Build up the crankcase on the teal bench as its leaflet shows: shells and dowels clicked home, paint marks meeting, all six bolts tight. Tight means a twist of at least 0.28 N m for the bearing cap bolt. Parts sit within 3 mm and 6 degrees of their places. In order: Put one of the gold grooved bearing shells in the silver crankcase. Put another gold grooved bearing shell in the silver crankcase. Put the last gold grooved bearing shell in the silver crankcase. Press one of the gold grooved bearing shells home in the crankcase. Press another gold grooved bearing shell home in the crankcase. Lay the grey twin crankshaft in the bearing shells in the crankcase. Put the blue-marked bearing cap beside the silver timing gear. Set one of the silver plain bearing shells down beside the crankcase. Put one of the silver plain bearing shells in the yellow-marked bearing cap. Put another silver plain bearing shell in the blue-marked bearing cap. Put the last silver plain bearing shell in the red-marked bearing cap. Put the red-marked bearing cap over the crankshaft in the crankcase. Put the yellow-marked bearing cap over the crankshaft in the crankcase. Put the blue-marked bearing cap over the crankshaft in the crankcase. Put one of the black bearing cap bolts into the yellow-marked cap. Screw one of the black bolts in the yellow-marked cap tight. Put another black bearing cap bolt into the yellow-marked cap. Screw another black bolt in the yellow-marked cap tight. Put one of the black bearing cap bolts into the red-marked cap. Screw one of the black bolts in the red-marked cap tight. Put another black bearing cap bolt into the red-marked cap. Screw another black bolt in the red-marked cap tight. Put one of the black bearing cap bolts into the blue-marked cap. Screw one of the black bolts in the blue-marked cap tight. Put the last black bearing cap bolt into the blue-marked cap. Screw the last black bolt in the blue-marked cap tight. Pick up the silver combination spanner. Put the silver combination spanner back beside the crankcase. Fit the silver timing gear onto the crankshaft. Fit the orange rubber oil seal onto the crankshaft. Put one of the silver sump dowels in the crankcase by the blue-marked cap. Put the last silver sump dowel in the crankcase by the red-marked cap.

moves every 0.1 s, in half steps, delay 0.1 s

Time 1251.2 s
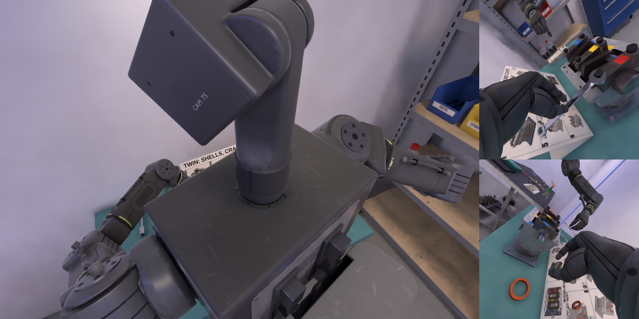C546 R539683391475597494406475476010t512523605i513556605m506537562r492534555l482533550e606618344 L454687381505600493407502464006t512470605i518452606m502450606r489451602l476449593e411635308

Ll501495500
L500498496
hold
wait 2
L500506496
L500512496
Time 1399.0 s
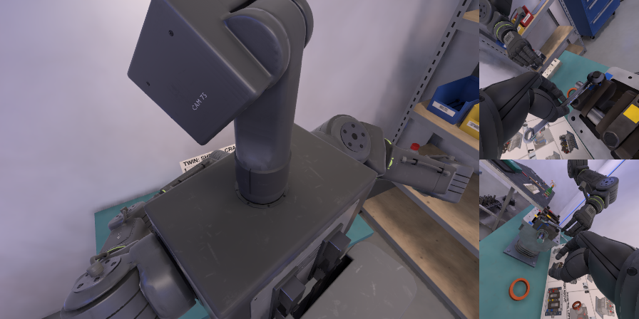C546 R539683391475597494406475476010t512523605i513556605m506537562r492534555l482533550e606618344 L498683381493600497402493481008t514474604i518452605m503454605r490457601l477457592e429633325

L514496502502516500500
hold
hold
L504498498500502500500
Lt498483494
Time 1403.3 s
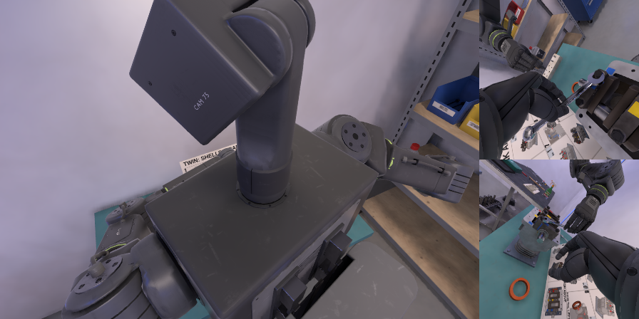C546 R539683391475597494406475476010t512523605i513556605m506537562r492534555l482533550e606618344 L499679381482598512403484481008t513473604i518452606m503453605r490456602l477457592e428630326

L492492506
L492492508
L492492508
L492492506
hold
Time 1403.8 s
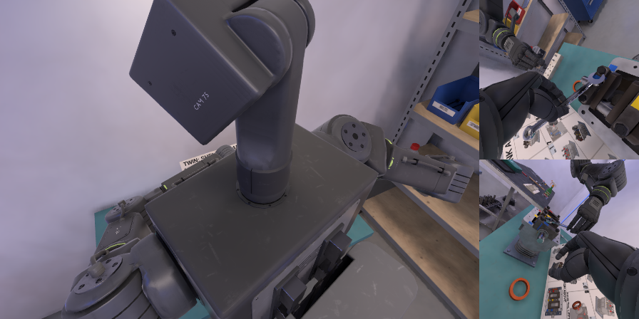C546 R539683391475597494406475476010t512523605i513556605m506537562r492534555l482533550e606618344 L498678383482598512403484481008t513473604i518452606m503453605r490456602l477457592e428629327

hold
hold
hold
L488490506498492498500
L474484517496482494500
L461488523494472492500
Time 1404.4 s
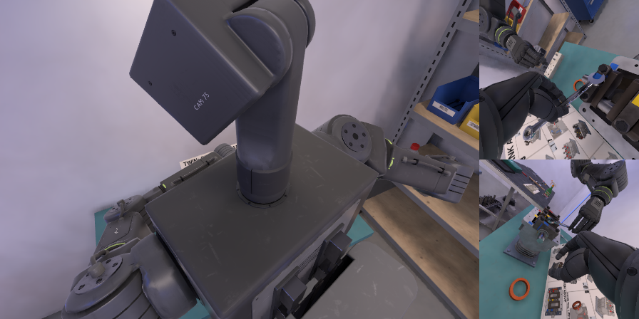C546 R539683391475597494406475476010t512523605i513556605m506537562r492534555l482533550e606618344 L496677385482598511403485479008t513473604i518452606m503453605r490456602l477457592e427629327

L453500523492466490500i499509497m500504498r500502499e480498491
L451506523492462488500e476492491
L451510525492460488500e474486495
L449510526492460488500
L451512523492462488500
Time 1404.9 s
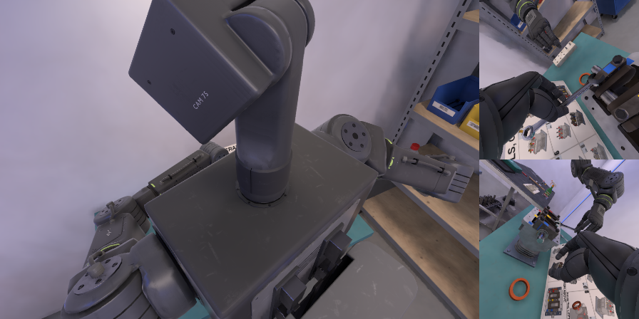C546 R539683391475597494406475476010t512523605i513556605m506537562r492534555l482533550e606618344 L487677390488599501410490457008t513473604i518452606m503454605r490456602l477457592e423628325

L459518519492466488500
L468526513494470490500
L480522509
hold
L496504498500496500500
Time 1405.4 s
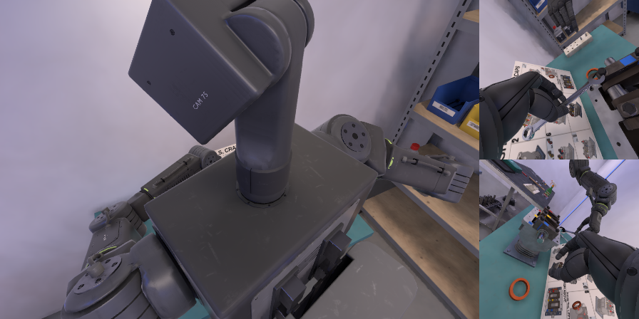C546 R539683391475597494406475476010t512523605i513556605m506537562r492534555l482533550e606618344 L480682394496600494421493439008t513473604i518452606m502454605r490455602l477457592e421629323

hold
hold
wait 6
L498496496500498498500
L496496492502494496500
L494496490502492494500
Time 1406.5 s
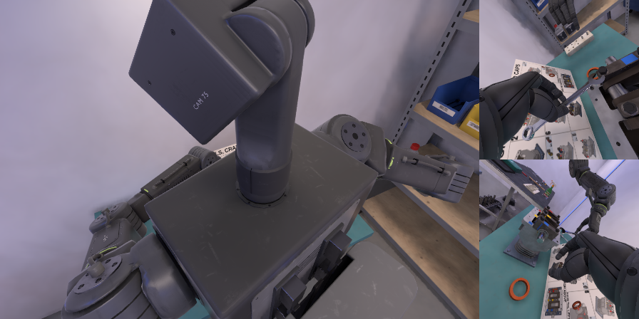C546 R539683391475597494406475476010t512523605i513556605m506537562r492534555l482533550e606618344 L480682394496600494422493438008t513473604i518452606m502454605r490455602l477457592e421630322

L498498490502492496500
L502500492
L506500492
L508502494
L510500494
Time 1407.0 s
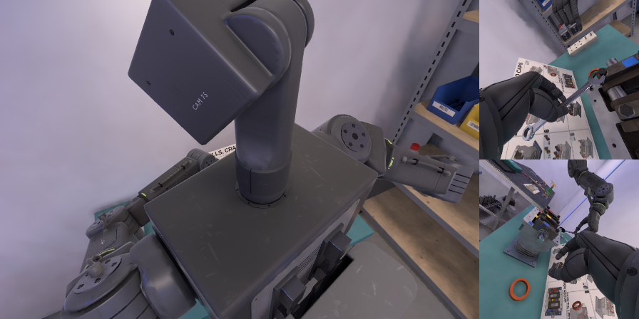C546 R539683391475597494406475476010t512523605i513556605m506537562r492534555l482533550e606618344 L480682392498600495424495435008t513473604i518452606m502454605r490455602l477457592e419631320

L510500492
L508500492
L508500492
L508500494
L508500494
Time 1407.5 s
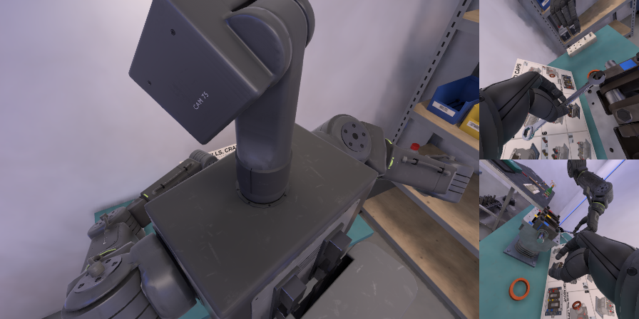C546 R539683391475597494406475476010t512523605i513556605m506537562r492534555l482533550e606618344 L481683392498600495424495435007t513473604i518452606m502453605r490455602l477457592e420631320

L508500494
hold
hold
hold
hold
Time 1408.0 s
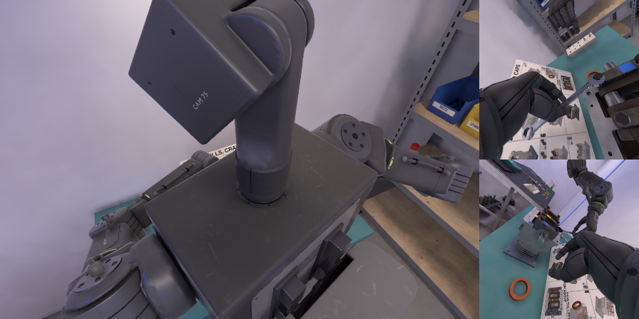C546 R539683391475597494406475476010t512523605i513556605m506537562r492534555l482533550e606618344 L483683391498600495424495435008t512473604i518452606m502453605r490455602l477457592e421632320

hold
hold
hold
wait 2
L502498498500506500500
L506498502500512500500
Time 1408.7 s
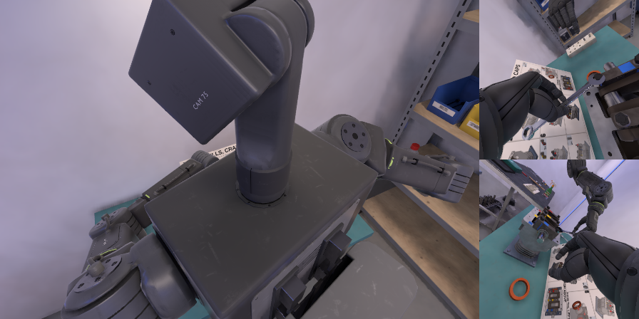C546 R539683391475597494406475476010t512523605i513556605m506537562r492534555l482533550e606618344 L483683391498600495424495435008t512473604i518452606m502453605r490455602l477457592e421632320

L510498506500516500500
L510498508500520500500
L512498508500520500500
L512496508502522500500
L512496506502522500500
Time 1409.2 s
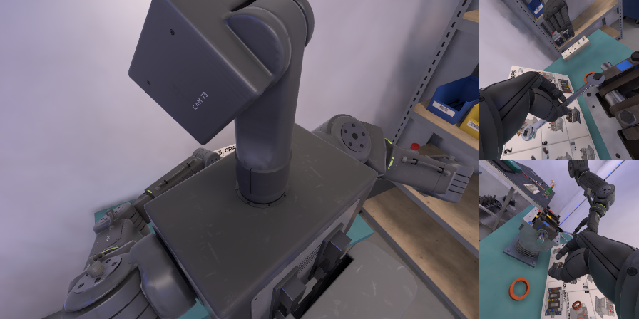C546 R539683391475597494406475476010t512523605i513556605m506537562r492534555l482533550e606618344 L484683393498600495417495444008t512473604i518452606m502454605r490455602l477457592e423630323

L512498506500522500500
L512498506500520500500
L512498506500520500500
L514498506500520500500
L514498506500520500500e523486521
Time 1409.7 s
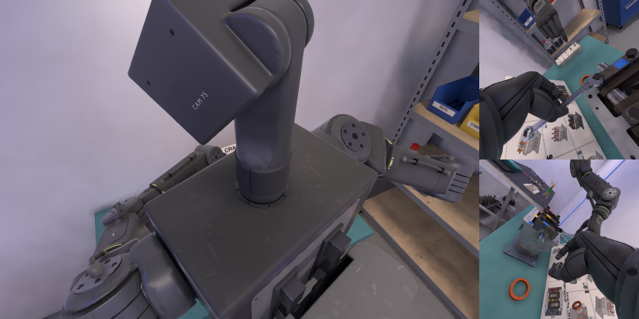C546 R539683391475597494406475476010t512523605i513556605m506537562r492534555l482533550e606618344 L487683394497600495411495456008t512473604i518452606m502454605r490456601l477457592e427629326

L514498506500520500500
L514498504500520500500
L514498504500522500500
L514498504502522500500
L516498504502522500500
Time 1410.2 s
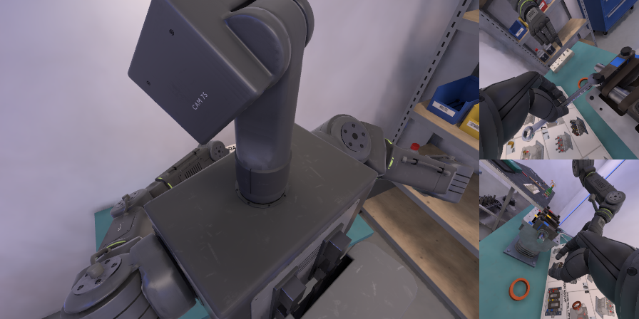C546 R539683391475597494406475476010t512523605i513556605m506537562r492534555l482533550e606618344 L489683396497600495405495469008t512473604i518452606m503454605r490456601l477457592e431627330

L516498504502520500500
L516498502500520500500
L516498502500520500500e531484519
L516496502500518500500
hold
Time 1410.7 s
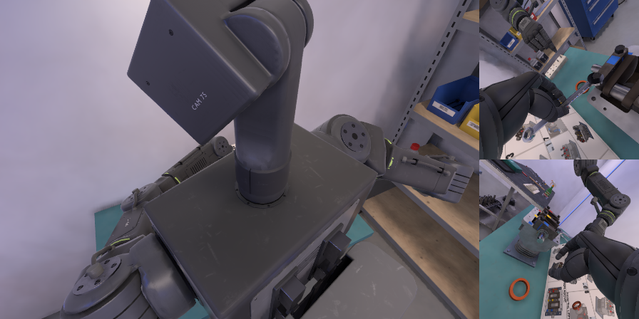C546 R539683391475597494406475476010t512523605i513556605m506537562r492534555l482533550e606618344 L492683397496600496401496485008t513473604i518452606m503454605r490456601l477457592e437625333

hold
L504498498
Lt500484495i499509497m501502499
hold
hold
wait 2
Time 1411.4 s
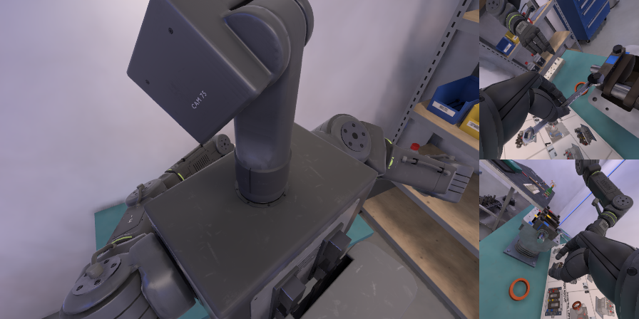C546 R539683391475597494406475476010t512523605i513556605m506537562r492534555l482533550e606618344 L493683397496600497401495490008t513474604i517453606m503454605r490457601l477457592e439624335

Lt499483494i500508497r500500501
hold
Lt502483494
L500498496500498500500
L496498496500492500500
L494496494504488502500r500501499
L498490490510490506500t500483495r500502499
L500484490516494510500
L502480490520498513500
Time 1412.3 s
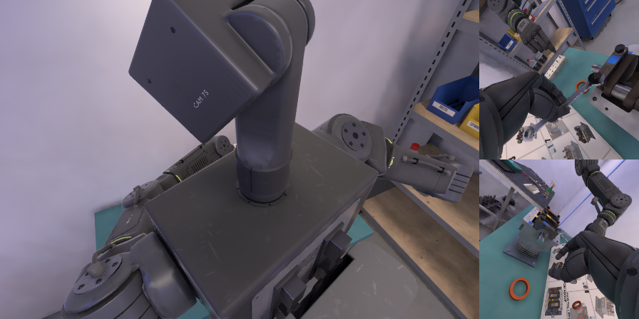C546 R539683391475597494406475476010t512523605i513556605m506537562r492534555l482533550e606618344 L493683397495600498401494485007t514473604i517453606m503454605r490456602l477457592e436624333

L504480490520498513500
L502482492516500512500e478486501
L502486494512500508500
hold
Lt499484494
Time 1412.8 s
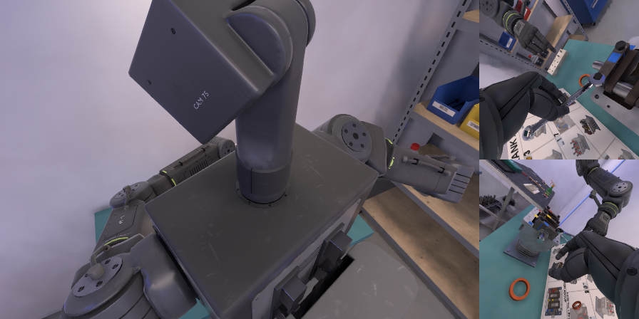C546 R539683391475597494406475476010t512523605i513556605m506537562r492534555l482533550e606618344 L493679396487599510402488483007t514473605i518452606m503454605r489456602l477457592e431623332

hold
L500498498
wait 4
L498498498
L498496498
hold
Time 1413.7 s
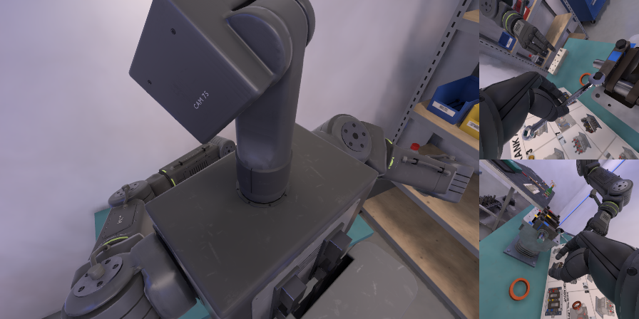C546 R539683391475597494406475476010t512523605i513556605m506537562r492534555l482533550e606618344 L493679397485598512402488483007t513473604i518452606m503453605r489456602l477457592e430622332

hold
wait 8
L500498498
L496496502
L494494504
L492492508
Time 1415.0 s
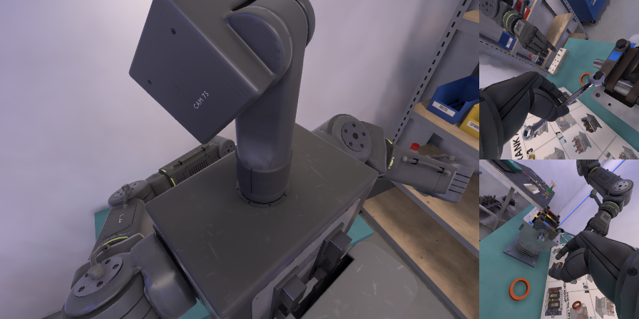C546 R539683391475597494406475476010t512523605i513556605m506537562r492534555l482533550e606618344 L493679397485598512402488483007t513473604i518452606m503453605r489456602l477457592e430622333

L492492508
L494492508
L494492506t498484494r501503499
hold
hold
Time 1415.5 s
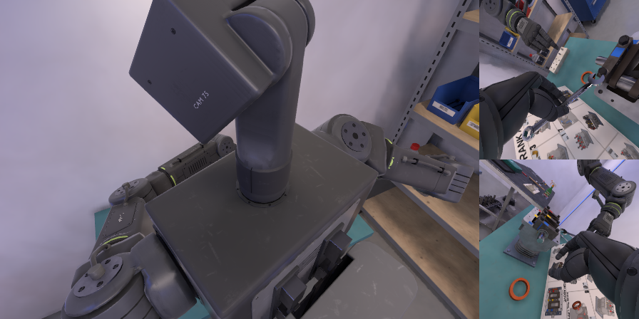C546 R539683391475597494406475476010t512523605i513556605m506537562r492534555l482533550e606618344 L491677399485598512402488483007t513473604i517452606m503453605r490456602l477457592e431621333

hold
R498498498 L500496496
R486492502500506498500e496512496 L492486496
R472484511500516494500e490524490 L482476495500498500500
R451474519500526490500e482536487 L459476473498498496500
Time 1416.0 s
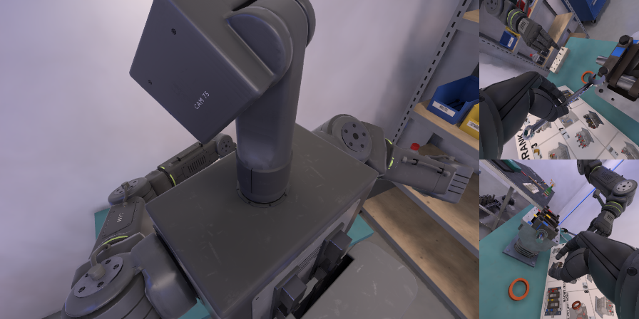C546 R538683392476597494406475477010t512523605i513556605m506537562r492534555l482533550e605619344 L491677399485598512402488483008t512473604i517452606m503453605r490455603l477457592e430621333

R435464530500536488500 L438484448496498492500
R423460534500542486500e485522520 L426494428494500490500
R417458536500544484500 L420500418492500490500
R417458536502544486500 L419500416492500488500
R417456538502544486500 L419502416492500488500
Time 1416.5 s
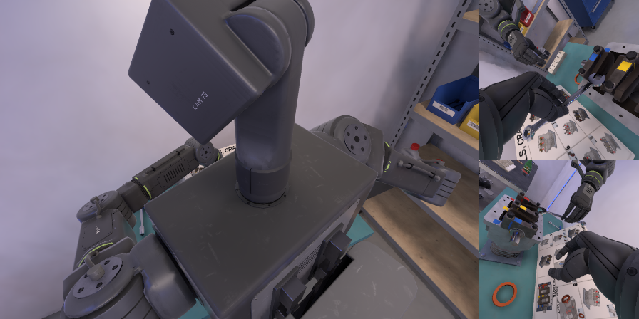C546 R524676399485599498401485503010t512523605i513556605m506537562r492534555l482533550e603624346 L478674388491599509402492482008t512473604i517452606m503453605r490455603l477457592e416622325

R413456535502544488500 L419504416492500488500e424504418
R409456529502544490500e460530571 L419504414492500490500
R403460519502544492500 L419504414492500490500t500485495r500504498
R398464509504544496500 L421506414492498490500
R396468499504540500500 L429512410492498490500
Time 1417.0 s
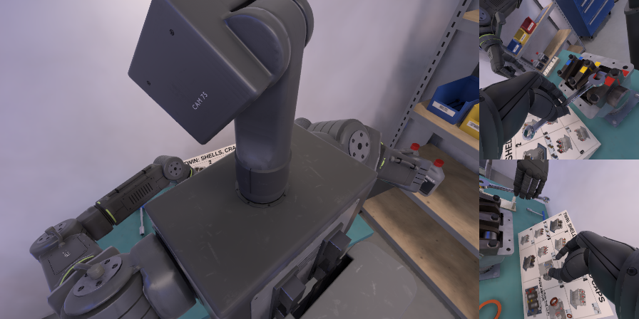C546 R506668405494600501406494534010t512523605i513556605m506537562r492534555l482533550e596629360 L461675371498600504402499482008t512473604i517452606m503453605r490456602l477457592e401623308

R396472493504538504500 L437518404
R398476485504536506500 L447522400
R395478481506534508500e397562527 L453526399
R395480477506532508500e395552531 L459526407
R397484479504530506500e391544529 L466524419
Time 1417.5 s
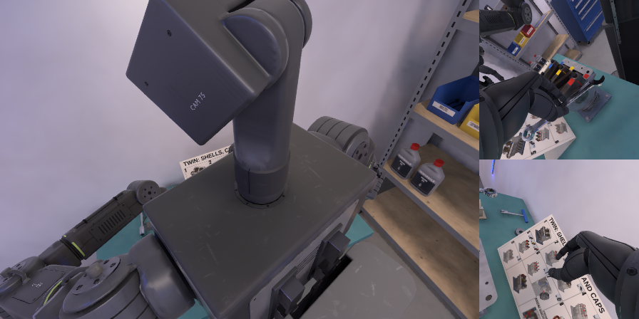C546 R484664404493600506418491557010t512523605i513556605m506537562r492534555l482533550e577644366 L449679352502600501402502481008t513473604i517452606m503453605r489456602l477457592e392623288

R401486481504526506500e403518551 L474518439
R405488483502522506500e429456618 L483512456
R414492485502518504500e443388680 L491506472
R428500492502518504500e434340698
R440506500500520502500e413322675 L500500494
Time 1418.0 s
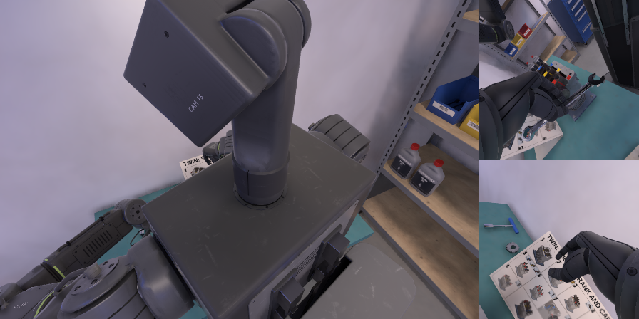C546 R462661399490599510429486569010t512523605i513556605m506537562r492534555l482533550e558643384 L445682342502600501402502481008t513473604i517452606m503453605r489456602l477457592e389622275

R440510504498520500500e388322635
R428510504498522498500e361340594
R414510505500522498500e348370555
R404510503500522498500e347406521
R398510501500520498500e356436496
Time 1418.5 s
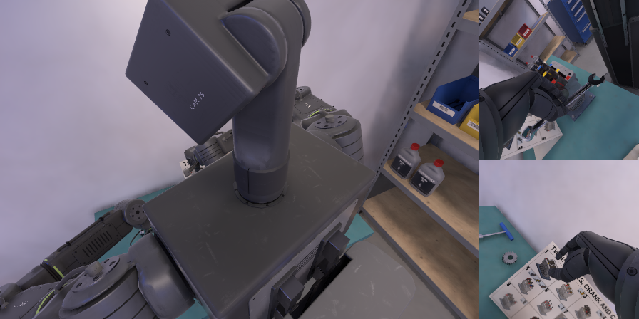C546 R449663399491599511439486578010t512523605i513556605m506537562r492534555l482533550e534611410 L445682341502600501402502481008t513473604i517452606m503453605r489456602l477457592e389622275

R396512501498520498500e363454480
R398516505496518498500e373462470
R400522513492520496500e383466461
R409526521488518494500e399476457
R421528528486516494500
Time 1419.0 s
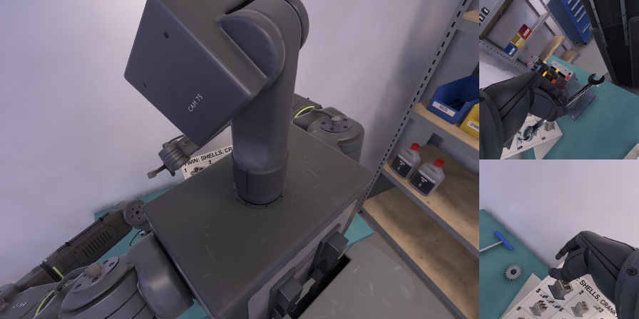C546 R425668401496599509452490587010t512523605i513556605m506537562r492534555l482533550e506600407 L445682341502600501402502481008t513473604i517452606m503453605r489456602l477457592e389622275

R439528528486512494500
R457524523488508496500
R474518515490506498500
R488510508
hold
